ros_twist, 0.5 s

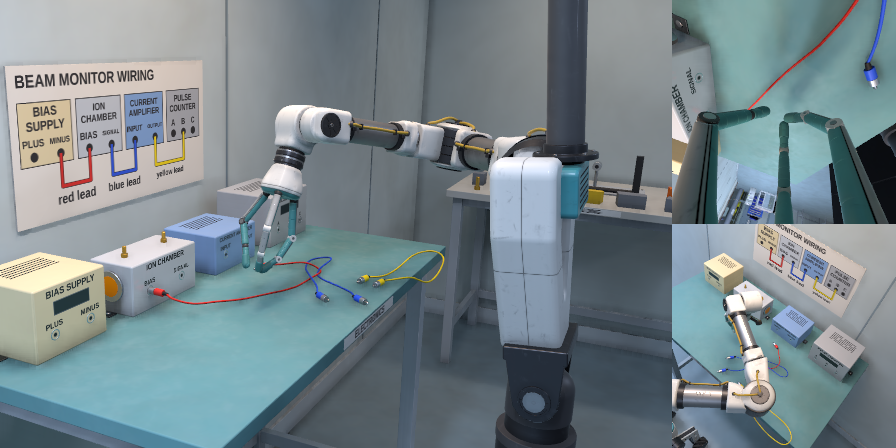R 566 -114 82, 7 40 -91, -99 14 -1, 17, tips 0 -31 199, 6 3 200, -6 3 199. Base. Camera -110 1046 525, 39 -88 -26, -91 -42 4

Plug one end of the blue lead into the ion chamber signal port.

twist: {linear: {x: -0.064, y: -0.064, z: 0.000}, angular: {x: -0.03, y: -0.02, z: 0.72}}
gripper: {position: 0.015}
thumb: {thumb_x: 0.000, thumb_y: 0.000, thumb_z: 0.000}
index: {index_x: 0.000, index_y: 0.000, index_z: 0.000}
middle: {middle_x: 0.000, middle_y: 0.000, middle_z: 0.000}
cmd_vel: {linear: {x: 0.000, y: 0.000}, angular: {z: 0.000}}
